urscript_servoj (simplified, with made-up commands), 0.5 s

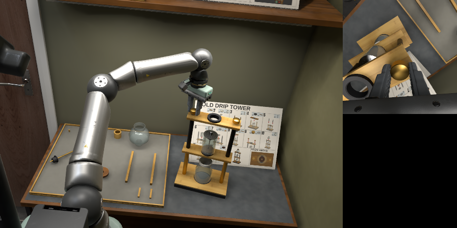R joints -8 63 -93 77 64 99 145, 523 -317 1160, 0 0 -100, 60 80 0, 27. Torso joints 587. Base. Camera -553 -210 1910, 81 -2 -59, 4 -100 8
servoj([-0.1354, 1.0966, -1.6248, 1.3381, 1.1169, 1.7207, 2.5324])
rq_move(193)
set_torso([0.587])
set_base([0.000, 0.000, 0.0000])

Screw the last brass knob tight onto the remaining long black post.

servoj([-0.1356, 1.0980, -1.6275, 1.3399, 1.1196, 1.7218, 2.5730])
rq_move(169)
set_base([0.000, 0.000, 0.0001])
